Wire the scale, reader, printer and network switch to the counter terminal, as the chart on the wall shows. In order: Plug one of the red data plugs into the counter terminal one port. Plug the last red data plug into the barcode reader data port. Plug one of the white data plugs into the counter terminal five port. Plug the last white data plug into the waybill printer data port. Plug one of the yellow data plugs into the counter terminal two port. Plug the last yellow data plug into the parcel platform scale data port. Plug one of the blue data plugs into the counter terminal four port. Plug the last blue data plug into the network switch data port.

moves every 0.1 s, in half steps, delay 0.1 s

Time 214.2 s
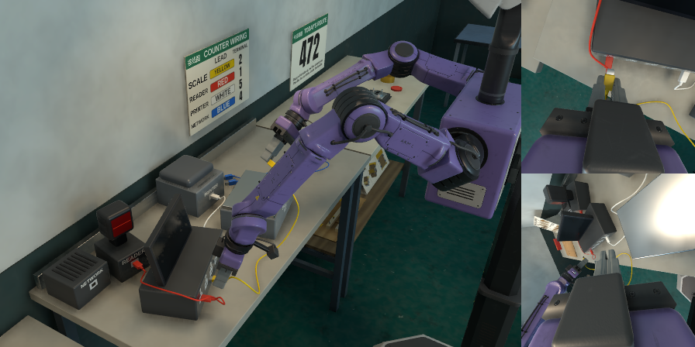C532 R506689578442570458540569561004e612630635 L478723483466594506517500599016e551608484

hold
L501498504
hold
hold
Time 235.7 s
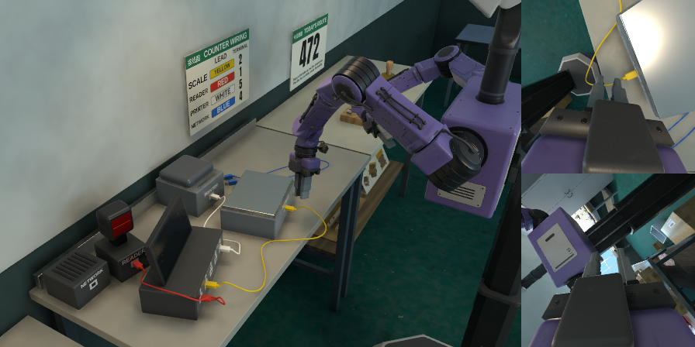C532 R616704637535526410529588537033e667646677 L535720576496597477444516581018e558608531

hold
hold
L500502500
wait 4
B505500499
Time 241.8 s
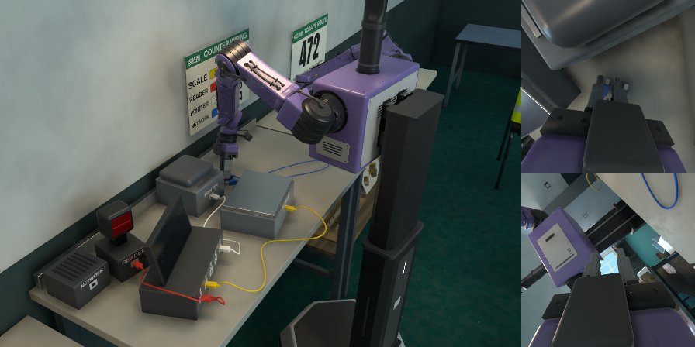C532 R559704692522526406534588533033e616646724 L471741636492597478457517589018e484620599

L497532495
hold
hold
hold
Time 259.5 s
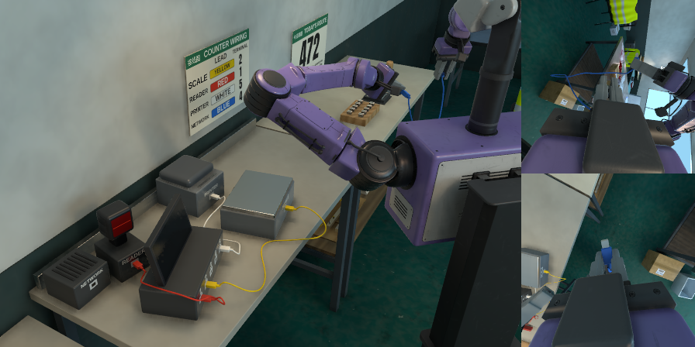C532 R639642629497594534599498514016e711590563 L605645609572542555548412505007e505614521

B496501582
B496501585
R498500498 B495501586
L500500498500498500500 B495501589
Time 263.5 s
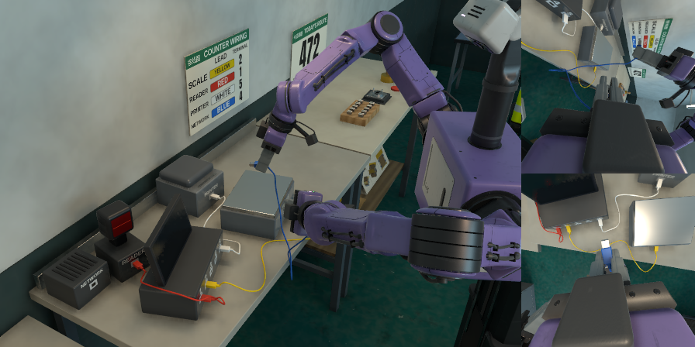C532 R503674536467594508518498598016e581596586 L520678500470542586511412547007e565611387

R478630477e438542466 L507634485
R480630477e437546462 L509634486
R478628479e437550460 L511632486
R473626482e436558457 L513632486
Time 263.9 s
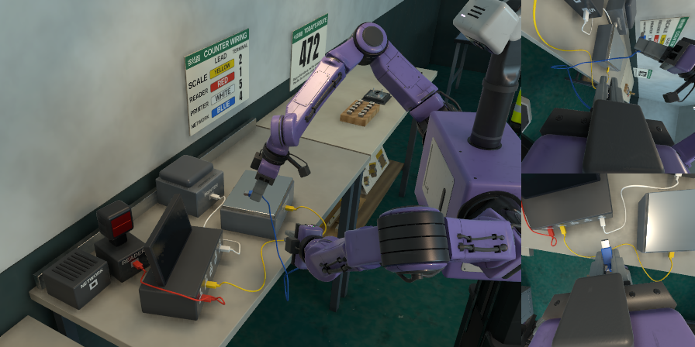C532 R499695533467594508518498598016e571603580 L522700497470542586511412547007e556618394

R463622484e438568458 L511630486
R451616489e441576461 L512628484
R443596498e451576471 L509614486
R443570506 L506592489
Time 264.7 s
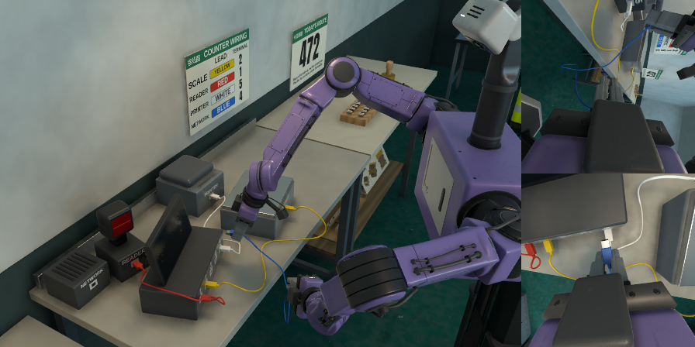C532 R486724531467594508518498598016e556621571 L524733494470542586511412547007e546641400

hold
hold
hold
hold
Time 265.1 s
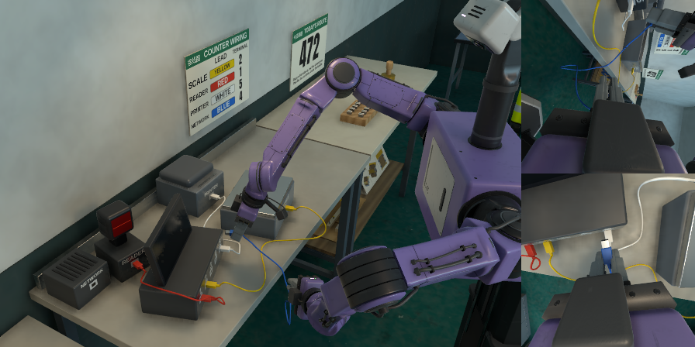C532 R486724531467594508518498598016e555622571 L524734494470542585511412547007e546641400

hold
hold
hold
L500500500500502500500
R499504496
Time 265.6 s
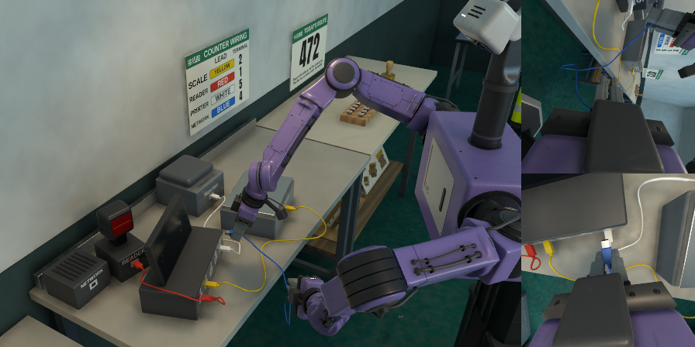C532 R486724531467594508518498598016e555622571 L524733494470542585511412547007e546641400

R498518481
R495536466500502500500
R493556449
R490566443
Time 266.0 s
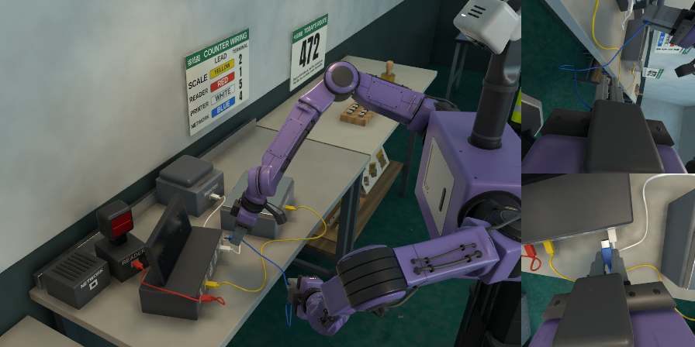C532 R486728528467594508518498598016e554623568 L524733494471542586511413547007e546641400

R488560450e479552455
R485546466
R483534484
R482524496
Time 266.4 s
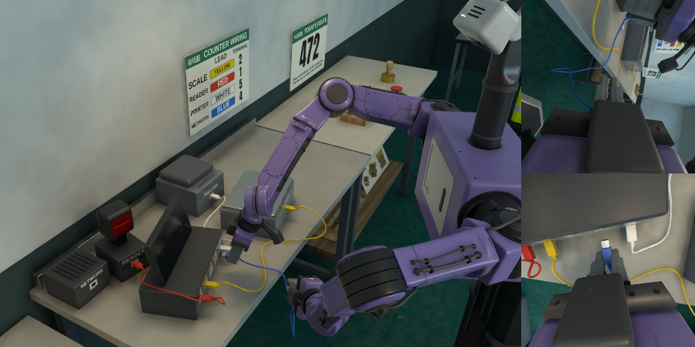C532 R484737520467594508519498598016e551631560 L524733494471542586511412547007e546641400

R487514501
hold
R496502499
hold
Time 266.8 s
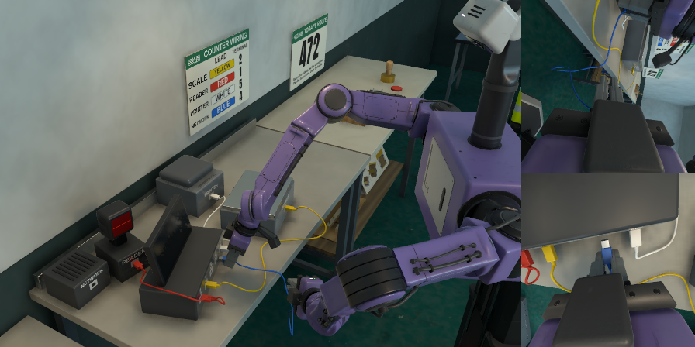C532 R482739520467594508519498598016e550635559 L524733494471542586511412547007e546641400

R500500500
hold
hold
R498500502
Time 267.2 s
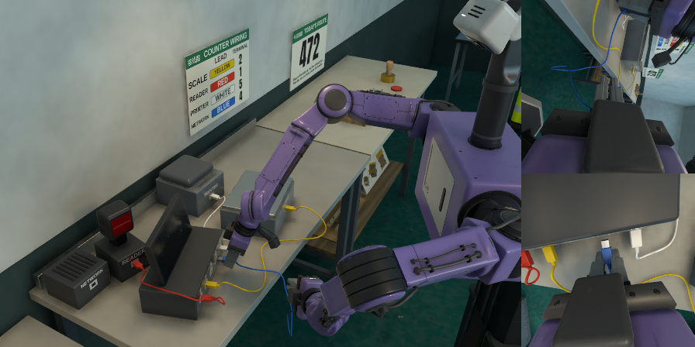C532 R481740520467594508519498598016e550635559 L524733494471542586511412547007e546641400

R491500502
R487502503
R485502503
R485500503
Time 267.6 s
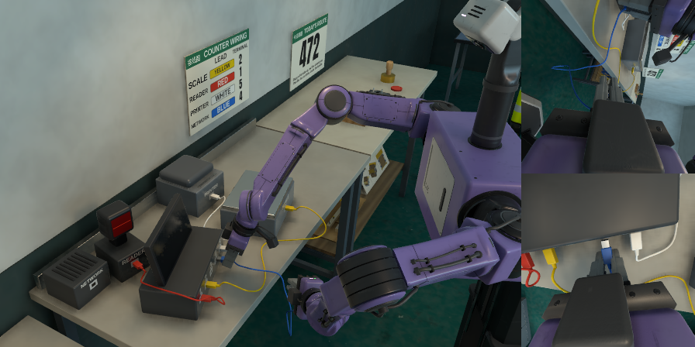C532 R480740521467594508519498598016e550636559 L524733494471542586511412547007e546641400

R487500503
R485498505
R483498504
R481498504
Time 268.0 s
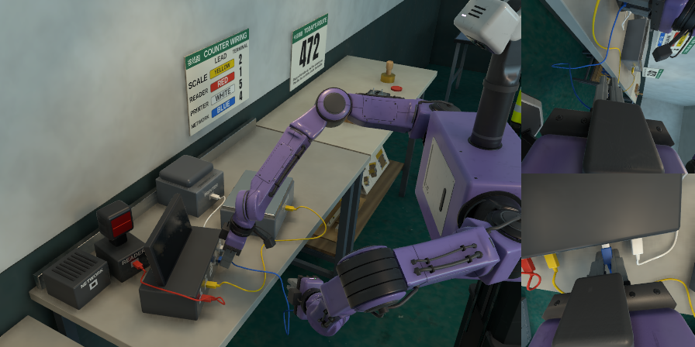C532 R478740521468594508518498598016e549638559 L524733494471542586511412547007e546641400

R481498504
R480498506
R478496507
R480496506
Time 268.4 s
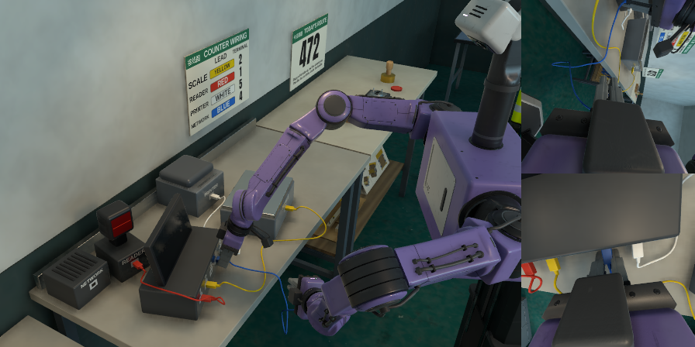C532 R477740521468594508518498598016e549639558 L525733494471542586511412547007e546641400

hold
hold
hold
R496502501500500500500
hold
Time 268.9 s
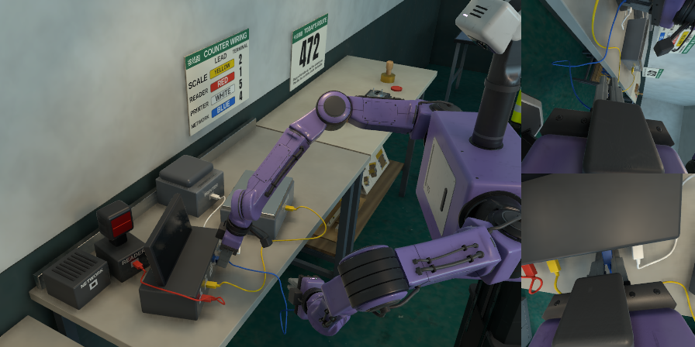C532 R477740521468595508518498598016e549640558 L525733494471542586511412547007e546641400

hold
hold
R498502500 L498496500
hold
L498496500
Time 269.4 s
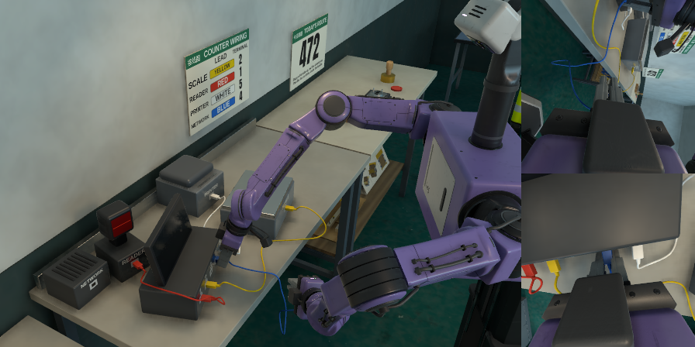C532 R477740521468595508518498598016e549640558 L525733494471542586511412547007e546641400

hold
R498500500 L500494500
hold
hold
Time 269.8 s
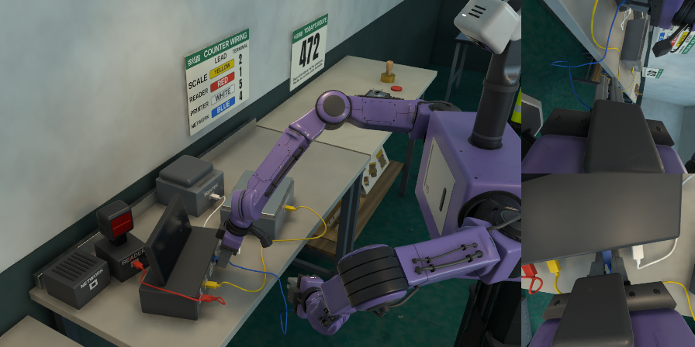C532 R477740521468594508518498598016e549639558 L524733494471542586511412547007e546640400

hold
R500500500500500500515
R500500500500500500514
hold
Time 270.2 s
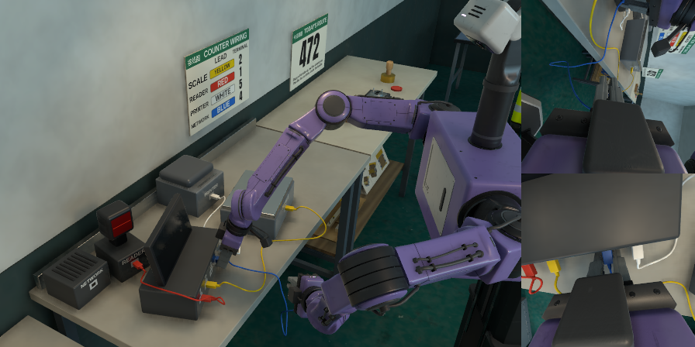C532 R477740521468594508518498598031e549639558 L524732494471542586511412547007e547640400

R502480500500500502500
R506450499
R527424489497496503500 L494494501
R557412473489492502505e525410538 L486490499
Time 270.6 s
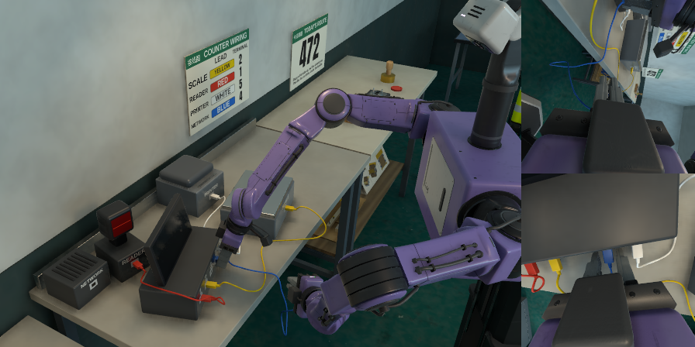C532 R477737521468594508518498598030e549637559 L524732494471542586511412547007e547640400

R585414455479486502500e533406554 L472478498
R603420442469480501497e540416570 L462464496
R612428434463476502500e543432575 L454450494
R615432431459472501500 L448444493
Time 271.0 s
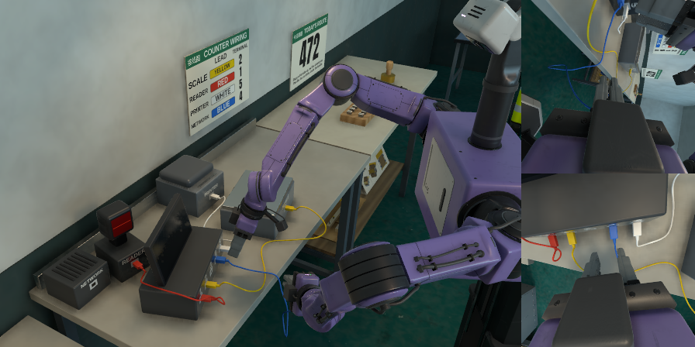C532 R487724515466594497512507599032e554622566 L521729494471542586511412547007e547638399

R616434427457470501500 L448442493
R616434427456470503500e544472573 L448442493
R604448428461474502500e532486558 L454448494
R584470434469478501500e517498534 L462458496
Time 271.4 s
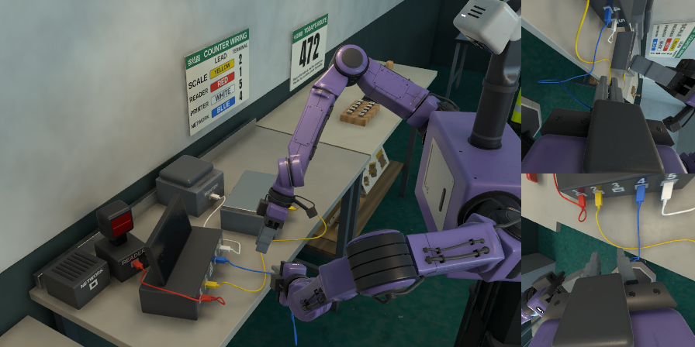C532 R506713505467590471497529596032e561614577 L513720493471543586511412547007e549631399

R556490449478486499500 L474472496
R532498468
hold
R505500495498498500500
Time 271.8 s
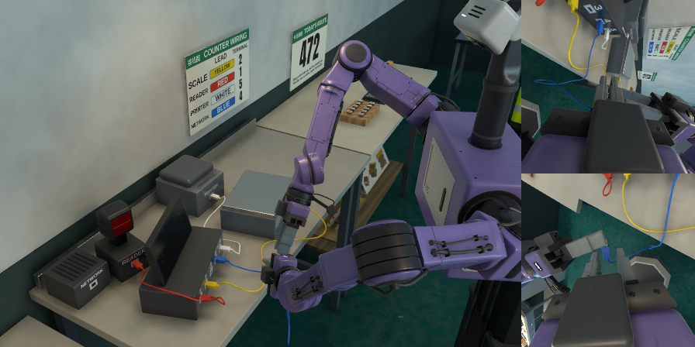C532 R517709496469584456488542590032e563614581 L508715492471543586511413547007e550627399

hold
hold
hold
R498504498
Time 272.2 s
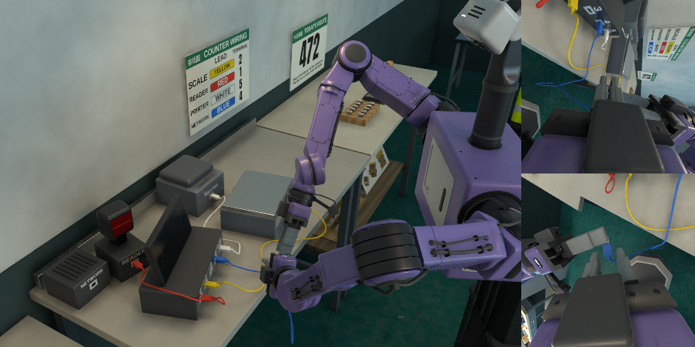C532 R517709495470584455487543589032e563614582 L507715492471542586511412547007e550627399

R496518491
R494534482
R493544476
R493542474
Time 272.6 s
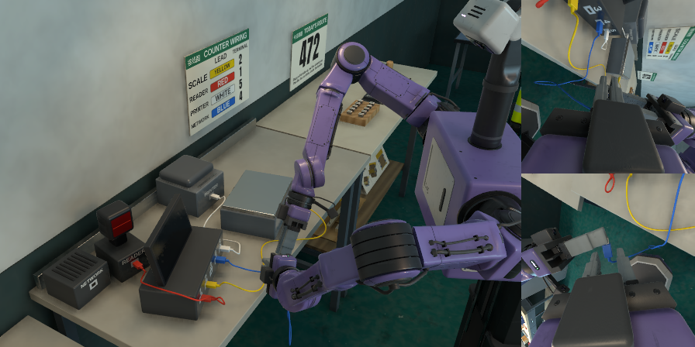C532 R517712494470584455487543589032e562615580 L507715492471542586511412547007e550627399

R494530480
hold
hold
hold
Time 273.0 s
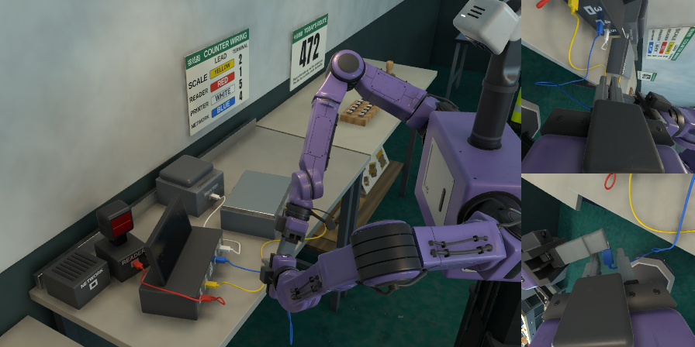C532 R516717491470584455487543589032e558619576 L507715492471542586511412547007e550627399

hold
R500500500500500500468
hold
hold
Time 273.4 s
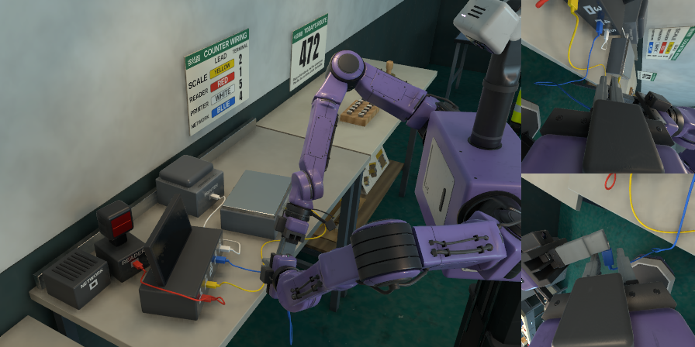C532 R516717491470584455487543589021e558619576 L507715492471542586511412547007e550627399

hold
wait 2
L500500500500500500514
L500500500500500500513
hold
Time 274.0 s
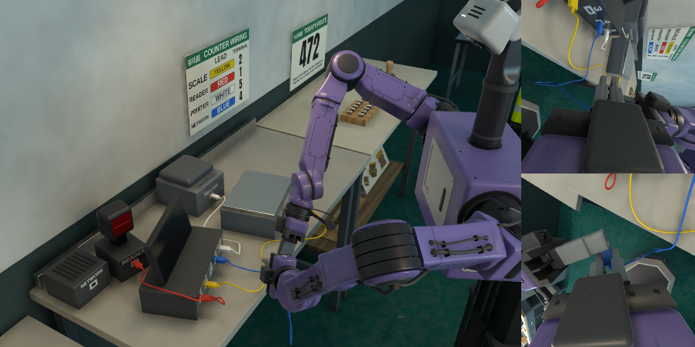C532 R516717491470584455487543589016e558619576 L507715492471542586511412547020e550627399

hold
L504496491
L508486473
R511494494502504498500 L506474452498502502500
R530484484507512495500 L496462432495506503500
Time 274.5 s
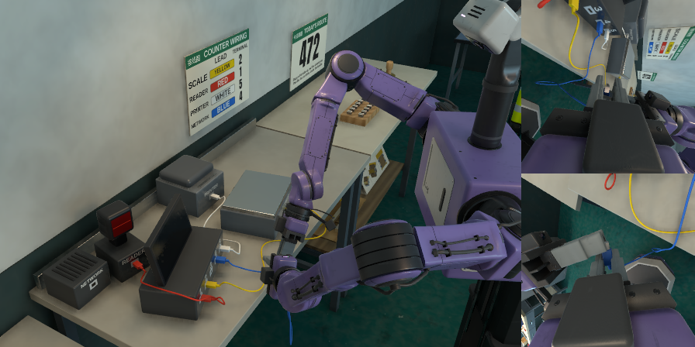C532 R516717491470584455487543589016e558619576 L508714491471543586511413547020e550626398

R555470471514520493500 L477456425490514506500
R576458461519526490500e511442441 L454454427484520509500e518426530
R588452454523530487500e517432420 L435456433479526510500
R588452452526532485500e522430407 L423458438477528511500
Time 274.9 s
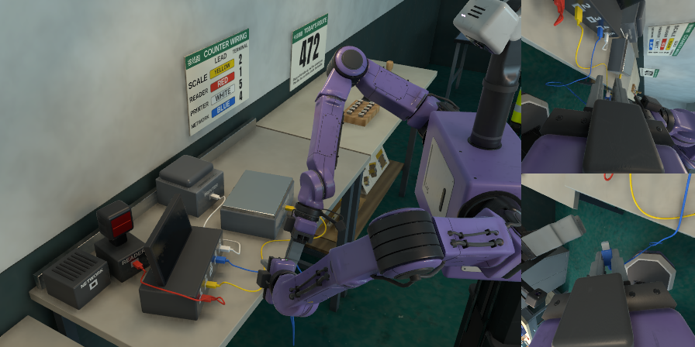C532 R522713487469587462497539592016e559613571 L505708480474545585516415550020e555617396

R580454450526534485500e526436399 L421460442475530511500
R568452449526534485500e527448402 L420460444475530511500
R548452449526534485500e524464409 L420460444475530511500
R527450451526534485500e518480416 L418460445477530513500
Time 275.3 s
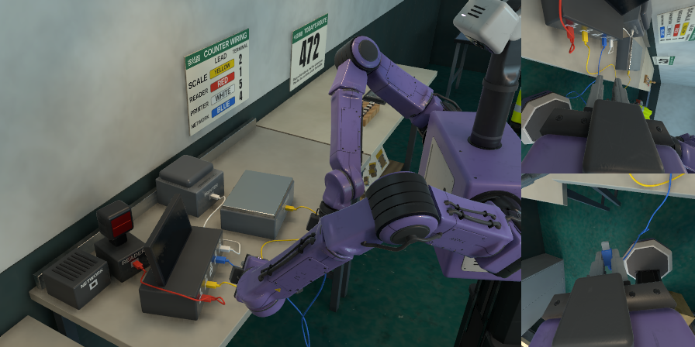C532 R535706479471594481517525595016e563603556 L493701470485554582530423556020e554610406

R500450451524534485500 L415462447477530513500
R473450453524534485500 L416466445477528513500
R456454458522532484500 L423468449479526512500
R453460463519528486500 L436472455482522508500
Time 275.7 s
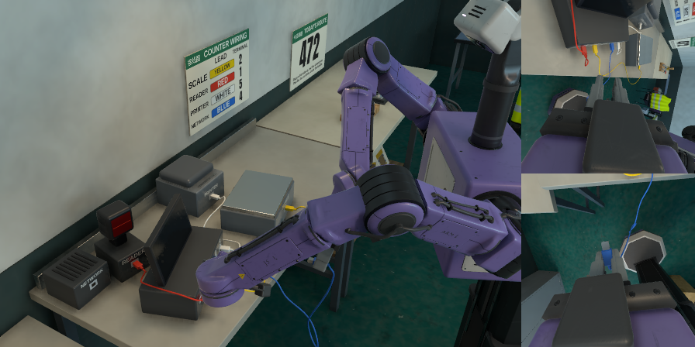C532 R536697470478597502539507592016e565601539 L478694460495565576547435559020e550614413

R463472474514520491500 L454478467487514505500
R479484485 L475486484493508505500
hold
R498496500
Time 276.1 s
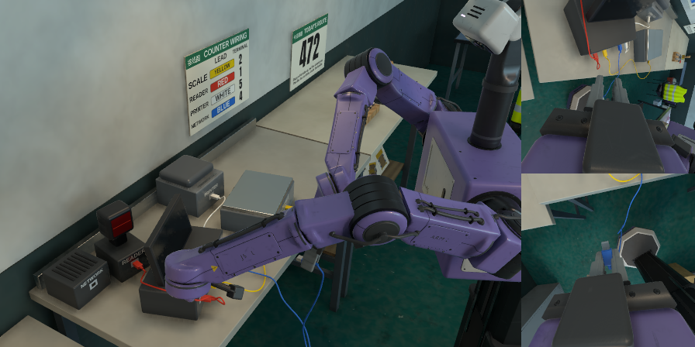C532 R530692466484598511548498587016e565604533 L471691455499570571553440560020e547618415

hold
L500500500
hold
B503500500
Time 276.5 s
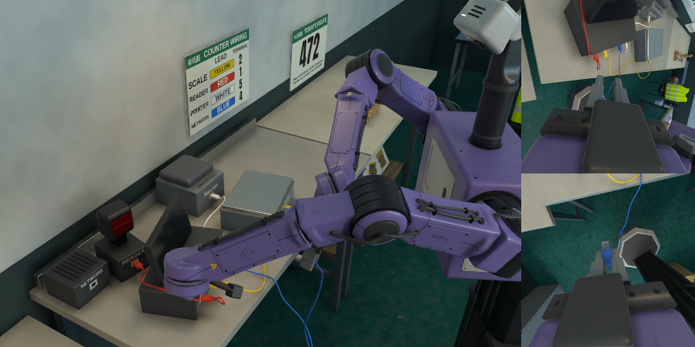C532 R530692466484598511549498587016e565604533 L471691455499570571554441560020e547618415

B510500500
B520500500
B529500500
B539500499
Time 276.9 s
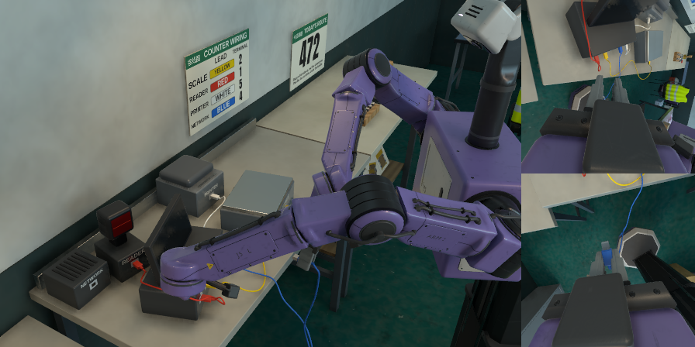C532 R527691466483598511549498587016e561604533 L468690455498570571555441560020e543618415

B547500499
B555500500
B560500500
B565500500
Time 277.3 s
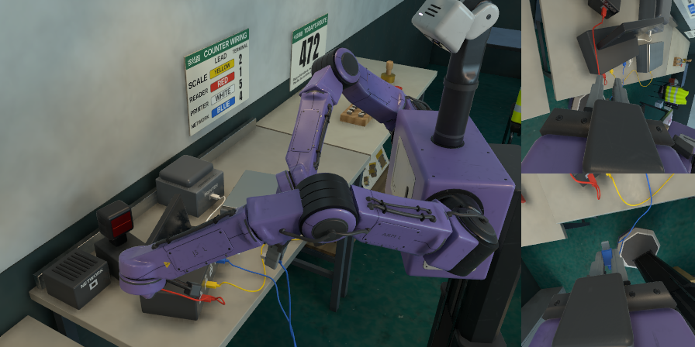C532 R507692467483598511549498587016e542604534 L448691456498570571554441560020e524618416

B568500500
B570500500
B569500500
B568500500
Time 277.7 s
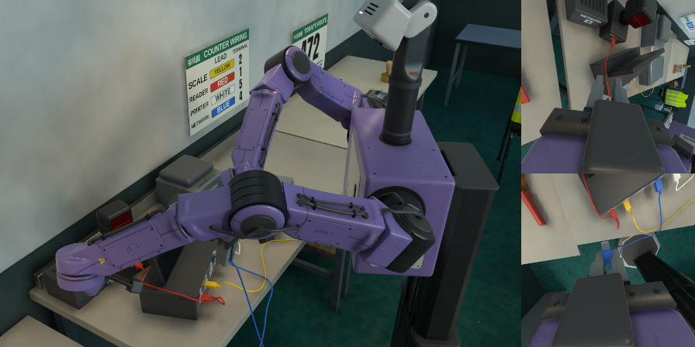C532 R479692469483598511549498587016e514604536 L419691458498570571554441560020e496618418

B565500500
B561500500
B555500501
B548500501
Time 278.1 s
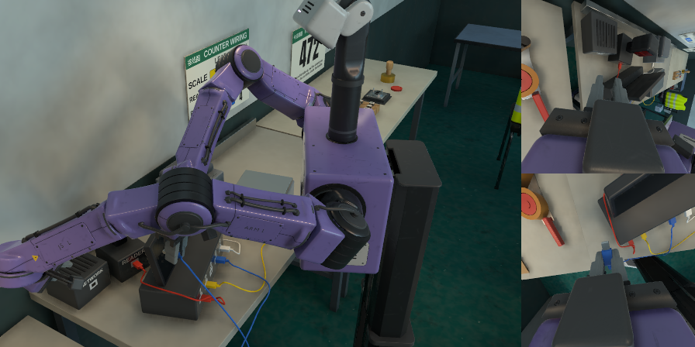C532 R451692471484598511549498587016e487604538 L392691460499570571554441560020e469618420

B540500500
B530500500
B521500500
B511500500
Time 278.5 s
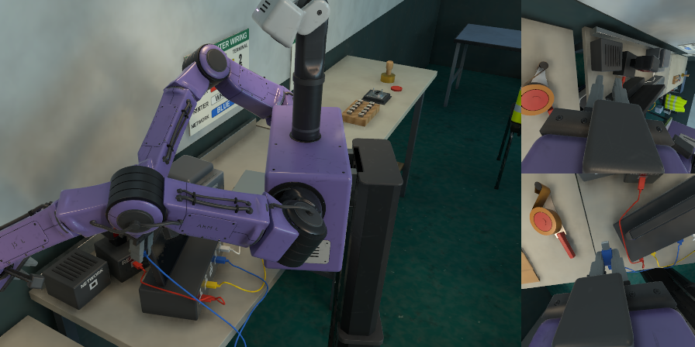C532 R433692472484598511549498587016e469604539 L374691461499570571554441560020e452618421

hold
hold
hold
hold
